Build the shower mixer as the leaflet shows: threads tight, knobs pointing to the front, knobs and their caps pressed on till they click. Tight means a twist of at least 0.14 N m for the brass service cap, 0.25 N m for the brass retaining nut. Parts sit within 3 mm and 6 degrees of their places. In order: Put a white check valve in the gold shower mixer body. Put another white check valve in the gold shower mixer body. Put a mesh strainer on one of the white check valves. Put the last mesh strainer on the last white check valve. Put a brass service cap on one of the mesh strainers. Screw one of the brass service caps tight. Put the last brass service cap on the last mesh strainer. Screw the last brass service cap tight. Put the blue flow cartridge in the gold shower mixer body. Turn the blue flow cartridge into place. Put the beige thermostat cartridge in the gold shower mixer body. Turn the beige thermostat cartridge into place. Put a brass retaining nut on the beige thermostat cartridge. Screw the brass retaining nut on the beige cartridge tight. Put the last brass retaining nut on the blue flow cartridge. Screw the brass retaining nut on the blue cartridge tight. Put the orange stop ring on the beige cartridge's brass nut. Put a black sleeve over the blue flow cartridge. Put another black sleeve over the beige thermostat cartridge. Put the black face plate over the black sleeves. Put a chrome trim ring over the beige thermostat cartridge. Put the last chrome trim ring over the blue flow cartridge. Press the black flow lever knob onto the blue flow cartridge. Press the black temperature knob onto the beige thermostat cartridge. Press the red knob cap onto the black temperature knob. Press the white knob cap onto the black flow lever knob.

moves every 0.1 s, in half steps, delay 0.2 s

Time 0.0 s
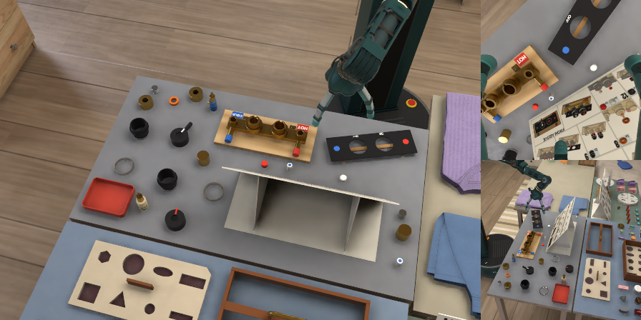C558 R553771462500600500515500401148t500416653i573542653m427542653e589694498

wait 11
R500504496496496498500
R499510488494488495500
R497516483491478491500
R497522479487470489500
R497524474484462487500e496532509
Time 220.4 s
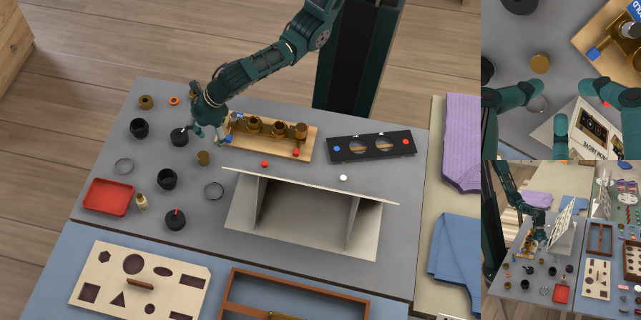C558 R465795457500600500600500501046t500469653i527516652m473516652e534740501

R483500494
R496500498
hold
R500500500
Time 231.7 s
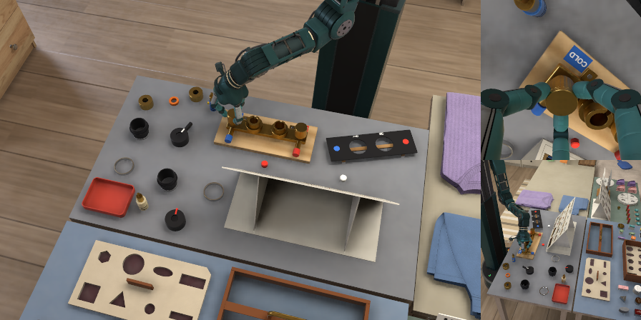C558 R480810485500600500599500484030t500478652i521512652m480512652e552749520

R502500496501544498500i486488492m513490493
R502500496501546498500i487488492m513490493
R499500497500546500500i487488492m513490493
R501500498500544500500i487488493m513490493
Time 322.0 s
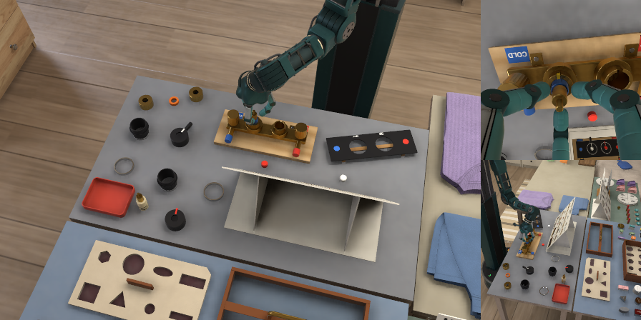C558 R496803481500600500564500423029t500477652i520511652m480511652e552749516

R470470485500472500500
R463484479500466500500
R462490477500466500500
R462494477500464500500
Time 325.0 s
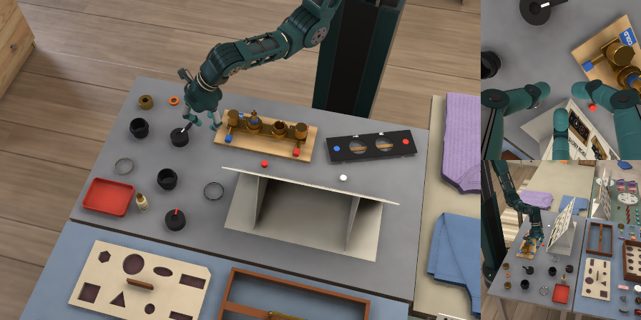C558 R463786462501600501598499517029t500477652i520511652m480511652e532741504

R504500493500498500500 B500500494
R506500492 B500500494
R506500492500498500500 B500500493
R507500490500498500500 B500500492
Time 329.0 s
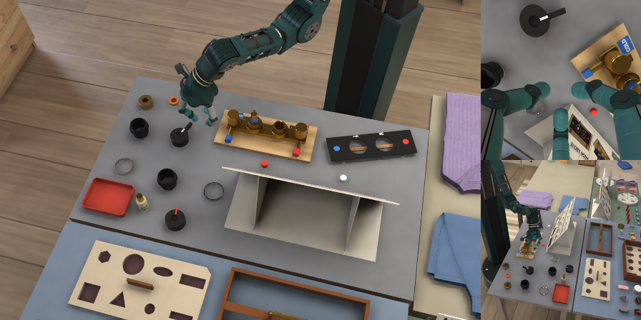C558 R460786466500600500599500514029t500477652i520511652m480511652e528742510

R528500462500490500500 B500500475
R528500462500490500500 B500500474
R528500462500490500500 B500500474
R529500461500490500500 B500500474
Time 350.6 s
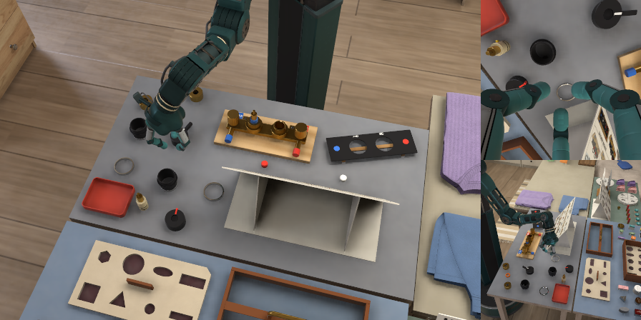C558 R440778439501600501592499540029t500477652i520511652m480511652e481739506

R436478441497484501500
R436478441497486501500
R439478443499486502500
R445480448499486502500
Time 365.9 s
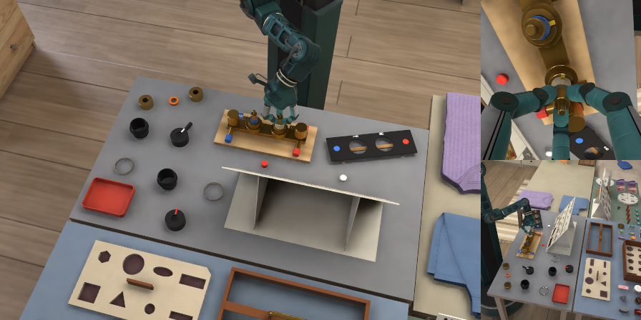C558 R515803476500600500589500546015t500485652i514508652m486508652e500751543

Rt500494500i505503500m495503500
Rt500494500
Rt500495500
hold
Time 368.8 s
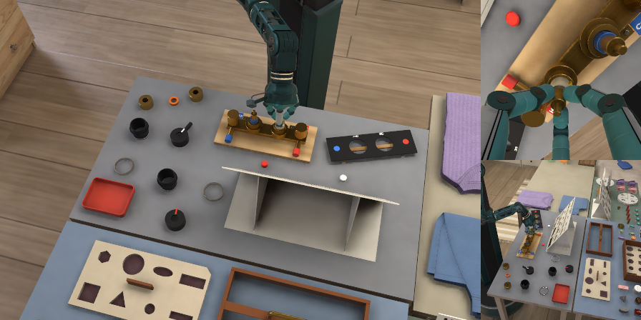C558 R515803476500600500508500600015t500483652i510506653m483510652e494750556

R501500498500502500500
R502500501500516500500t500505498i493496496
R502498501500530500500
R502498501500536500500
R501498498500538500500
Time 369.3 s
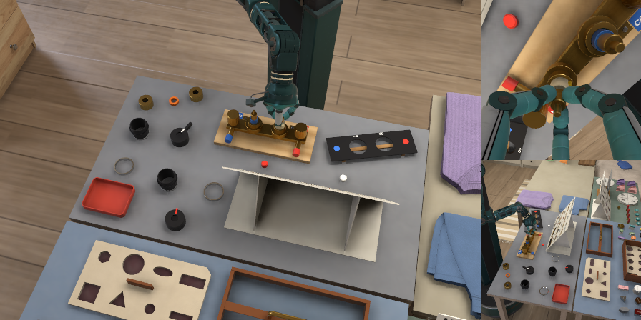C558 R515803476500600500515500599013t500485652i510506652m485509652e494750555

R501500498500538500500
R500500500500538500500
R500500500500538500500t500506497i492496495m508496496
R498500499500538500500t500507497i491495495m510495496
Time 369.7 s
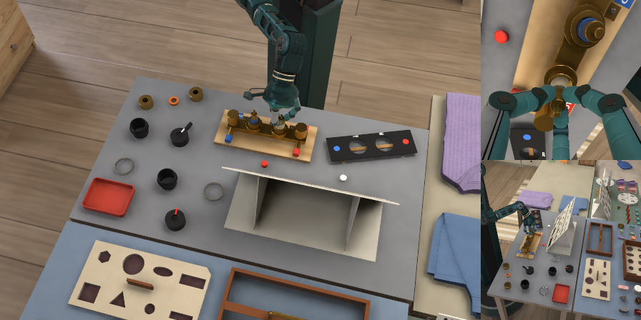C558 R515803476500600500541500591013t500485652i510506652m485509652e495751553

R500500500502538501500t500505498i493496497m507497497
R500500500502538501500t500506497i492496496m509496496
R500500500499538502500t500505498i493497497m508497497
R500500500499538502500t500506497i492496495m509496496
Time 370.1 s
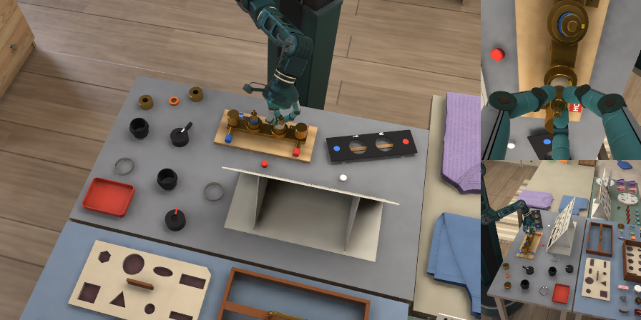C558 R515803476500600500565500576013t500485652i509505652m485509652e496751549

R501500498502538501500t500507497i491495495m510495495
R500500500502538501500t500505497i493497496m508497496
R500500500500538500500i493496496m509496496
R500500500500534500500t500507497i491496495m510496495
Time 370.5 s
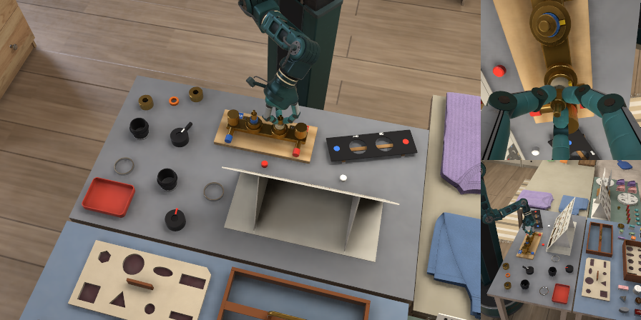C558 R515803476500600500583500556012t500485652i509505652m485509652e498751545

R498500499500522500500i490495495m511495495
Rm511495495
Rm511495495
Rm511495495
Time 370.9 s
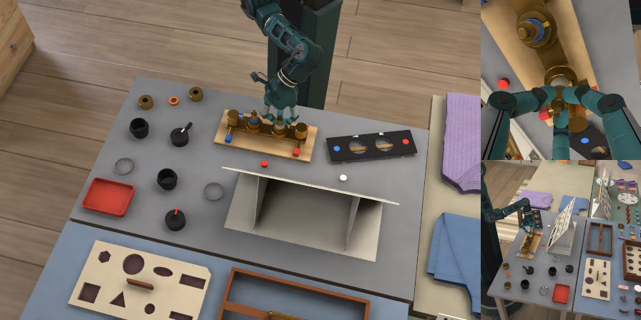C558 R515803476500600500592500538012t500485652i509505652m485509652e500751542

R501500498500502500500m511495494
R500500500498506499500i491495494m512495494
R499500502496508500500m512495495
R500500504493510501500m511496495
R500500504493510501500t500505497i494497497m508498496
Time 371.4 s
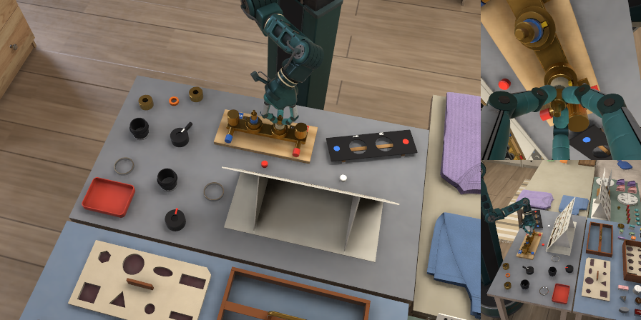C558 R515803477500600499593500536012t500485652i509505652m485509652e500751541

Ri494498497m508497496
R499504502i494498497m509497496
R502506501t500505498i494498497m509497496
R502506501m509497496
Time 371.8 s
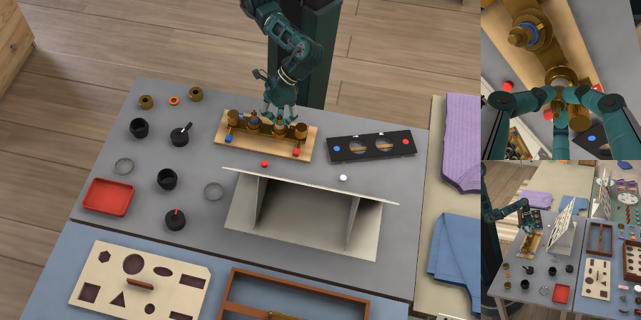C558 R515803477499600495595502531013t500485651i509505652m485509652e500751543

R500504500m509497496
R499504502i494498497m509498496
R499504502m509498497
R500504500m509498497
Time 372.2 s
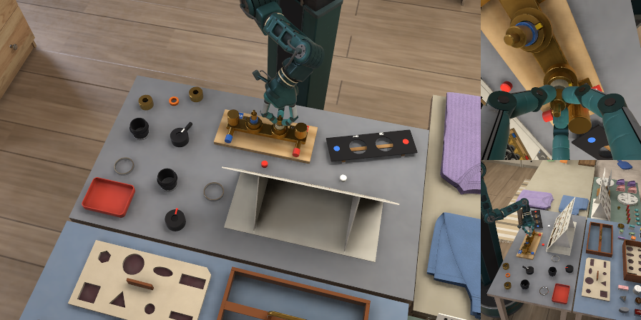C558 R515805477499600495595502531013t500485652i509505652m485509652e500751543

R500504500m509498497
Ri494497497m510497496
Rt500506497i493497496m511497495
R500500500t500507497i492496496m512496495
Rt500508497i491496496m512496495
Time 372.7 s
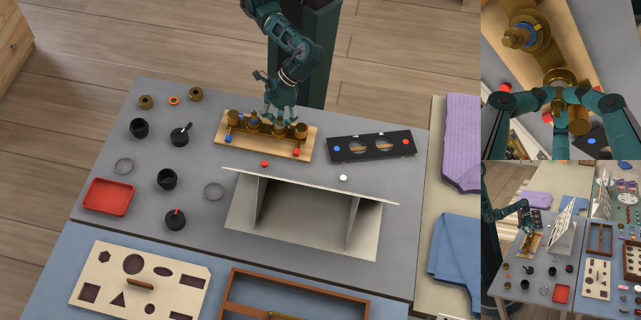C558 R515805477499600495595502531013t500485652i509505652m485509652e500751543

Ri491496496m512496495
Ri491496495m512496494
Ri491496495m513496494
Ri491496495m513496494
Rt500505497i494497497m509497496
Rt500502499i498499499m503499499
Rt500499500i501500500m499500500
Rt500499500i501501500m499501500
Rt500498500i502501500m498501500
Rt500497500i502501500m498501500
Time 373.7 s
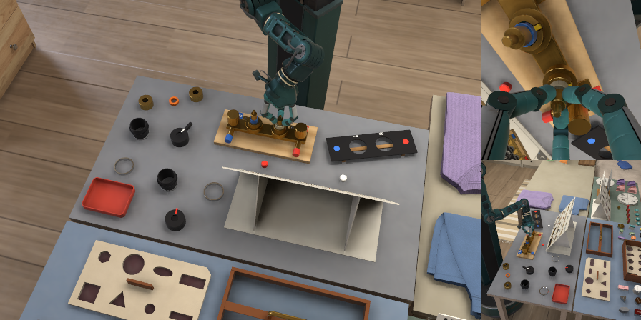C558 R515805477499600495595502531015t500484652i510506652m483510652e500751543

Rt500494500i507504500m495503500
Ri508505500
Rm498501500
Rm501499500
hold
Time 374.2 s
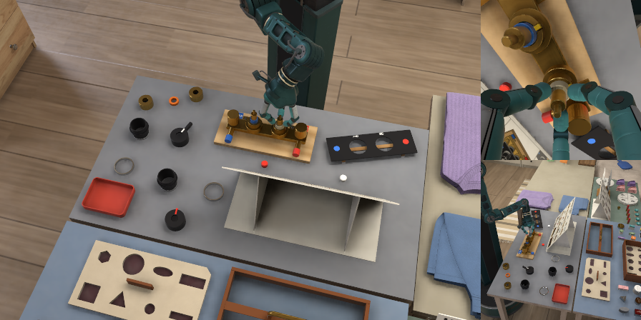C558 R515805477499600495595502531027t500478652i517510652m479512652e500751543

hold
R499488497502500501500
R499474497503498499500
R498452495504496500500
R493440496507494499500t500497500i502501500m498501500
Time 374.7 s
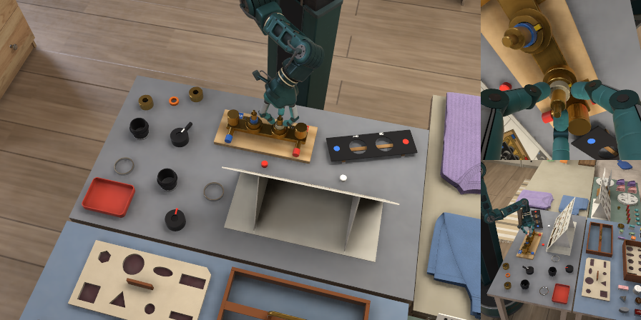C558 R515804477499600496595502531028t500477652i519511652m480511652e500751543

R469450504507500499500
R445470517504506500500t500497500i503502500m497502500
R426488528502510501500t500497500i503502500m497502500
R417496532500510500500t500497500i504502500m497502500
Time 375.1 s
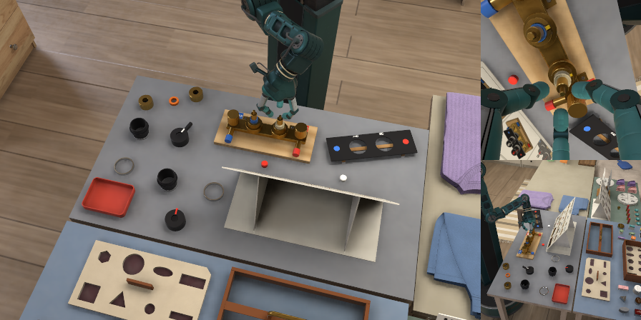C558 R512794477500600499594500533031t500475652i520512652m479512652e500751541

R413500535500510500500t500496500i504502500m496502500
R417500537499510502500
R420506538499512502500t500496500i503502500m497502500
R423514542499514502500i503502500m497502500
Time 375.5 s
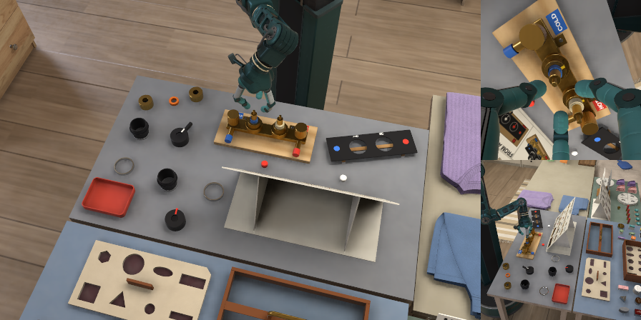C558 R496792483501600500596499527039t500472652i524514652m476514652e497751550

R423522547501516503500t500497500
R425526547501516503500t500497500i503502500m497502500
R424528549499516502500
R425530552499516502500t500497500i503502500m497502500
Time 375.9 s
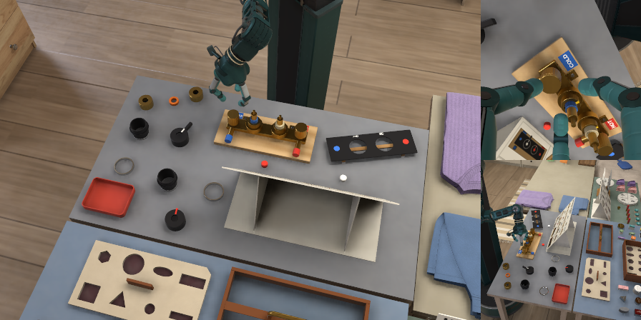C558 R479795492500600500599499517047t500468652i528516652m472516652e498750559

R426532550501516503500i502501500
R425532547501518503500t500498500i502501500m498501500
R428532549499518502500
R434534552499516502500
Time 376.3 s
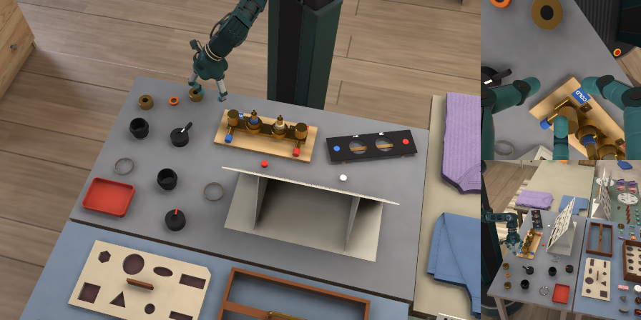C558 R464801502501600500600499506054t500465652i531518652m469518652e504749564

R453542555501512503500
R470548552501510503500
R487544536
R496532518
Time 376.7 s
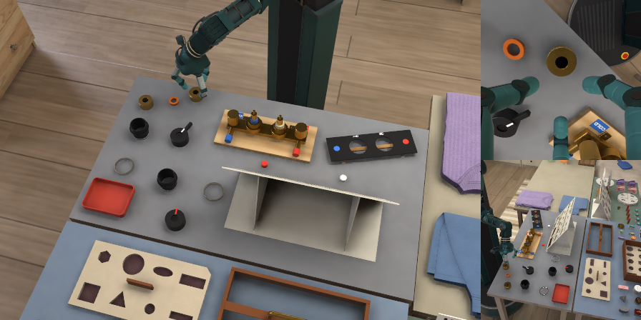C558 R450808513501600500600499494056t500464652i531518652m469518652e511748562

R499516506
R499506502
hold
hold
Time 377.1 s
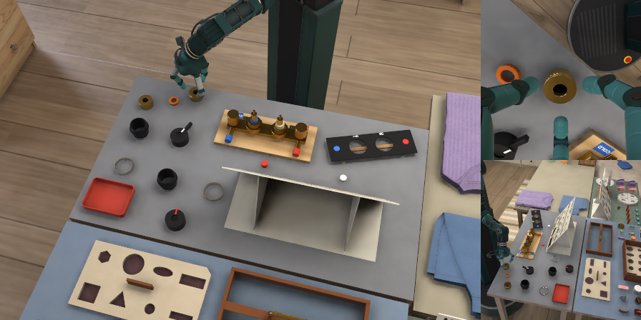C558 R449815518500600500600500492056t500464652i532518652m469518652e513748562

hold
R499502497
R500506496
R500510496
R499512497
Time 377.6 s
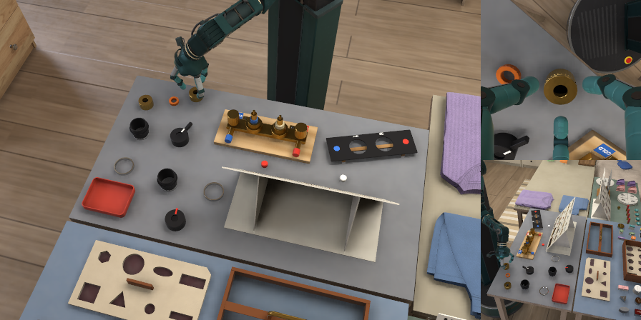C558 R448815517500600500600500492056t500464652i532518652m469518652e513748562

R499512497
R501510498
R501510498
R501512498
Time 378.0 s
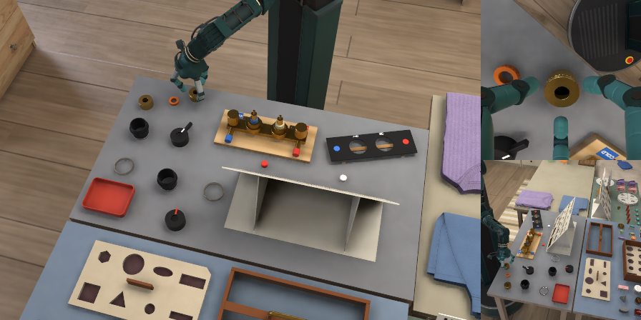C558 R448818517500600500600500492056t500464652i532518652m469518652e512748561

R500512500
R502512501
R500510500
R501508498
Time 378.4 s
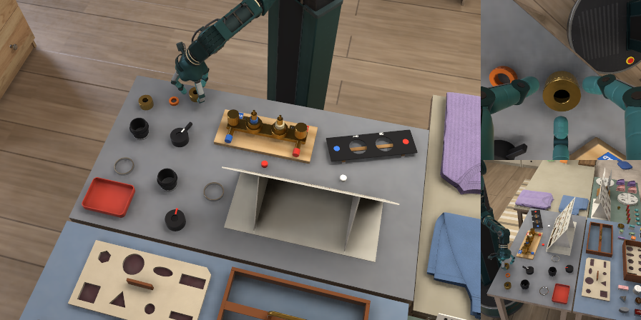C558 R449820517500600500600500492056t500464652i532518652m469518652e512748561

hold
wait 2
R499500502
R498502504t500502500i498499500m502499500
Rt500504500i496498500m504498500
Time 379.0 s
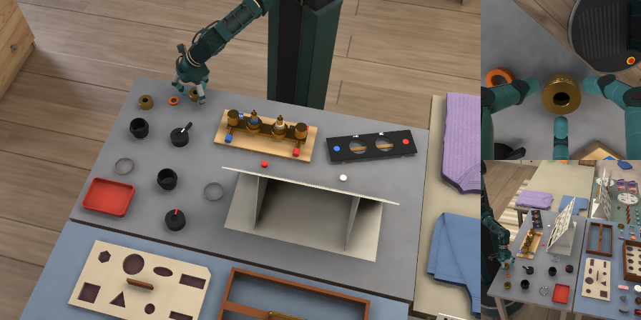C558 R449822516500600500600500492056t500464652i532518652m469518652e512748561

hold
Rt500504500i496498500m504498500
Rt500504500i496498500m504498500
Rt500504500i496498500
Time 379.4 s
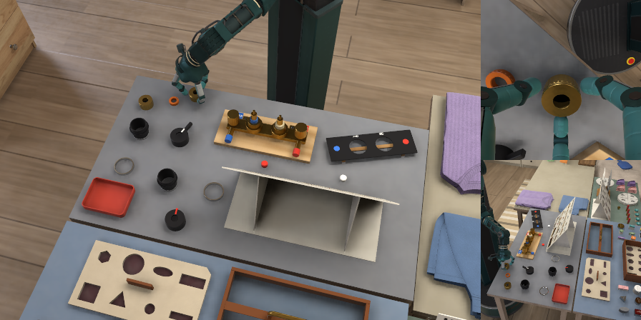C558 R449822517500600500600500492050t500467652i529517652m471517652e512748561

Rt500504500i496498500m504498500
Rt500504500i496498500m504498500
Rt500499500i499500500m500500501
Rt500504498i493496497m506497497
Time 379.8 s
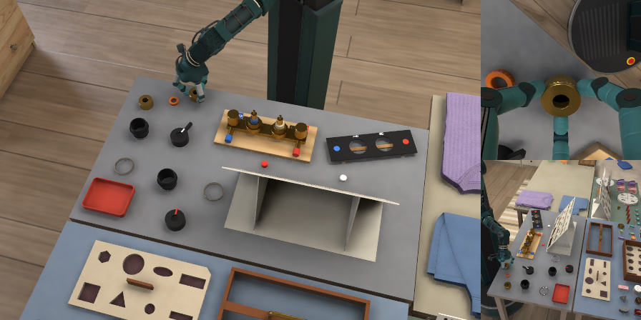C558 R449822517500600500600500492041t500471652i525515653m475514653e512748561

Rt500509496i487492494m512493494
Rt500513495i483490492m516491492
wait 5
R500488500
R502476496
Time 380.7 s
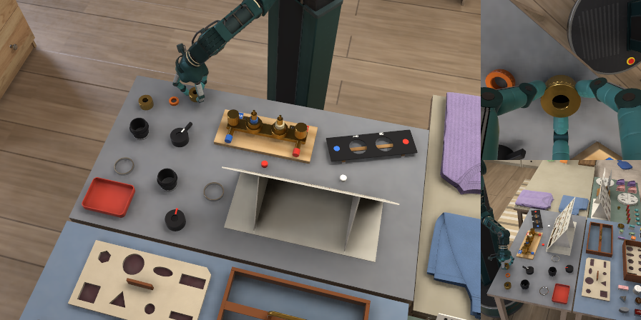C558 R449822517500600500600500492038t500472651i524514652m477514651e512748561

R508462479500490500500
R512452459500476500500
R515446443501468498500
R520448434501464498500
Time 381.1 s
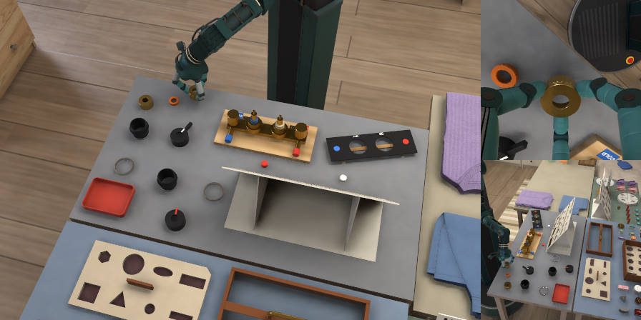C558 R449817515499600500600501494038t500472651i524514652m477514651e512748562

R526450435501464498500
R535454444500464500500
R547462454498464499500
R557468462498464499500
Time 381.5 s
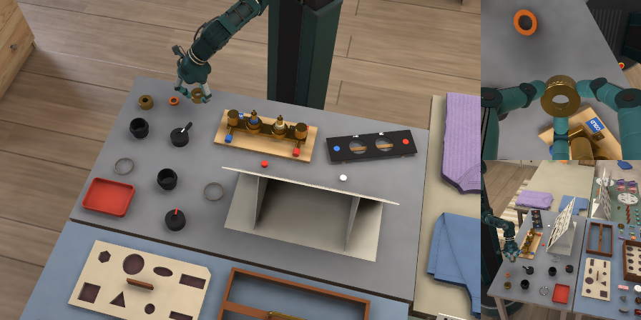C558 R453807503500600501598500519038t500472651i524514652m477514651e507749561

R563468464499464497500
R563468462501462498500
R560470461501462498500
R560470461499464497500
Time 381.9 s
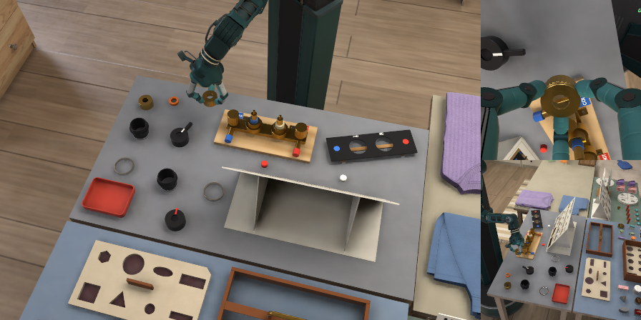C558 R465799494499600500590500544038t500472651i524514652m477514651e504749563

R561472463499464497500
R561476468498464499500
R565484472498464499500
R568490476501464498500
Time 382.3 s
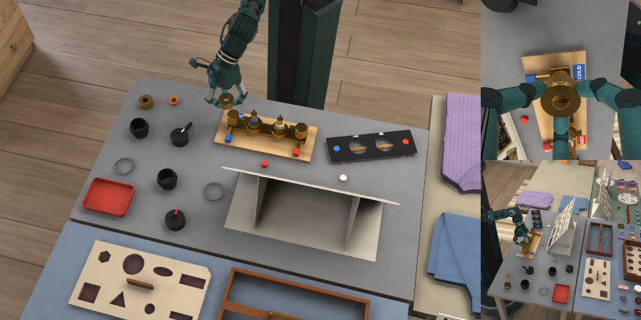C558 R477793486500600501575500566038t500472651i524514652m477514651e500750562

R571496479501464498500
R572500480501464498500
R573502483499464497500
R572502482499464497500
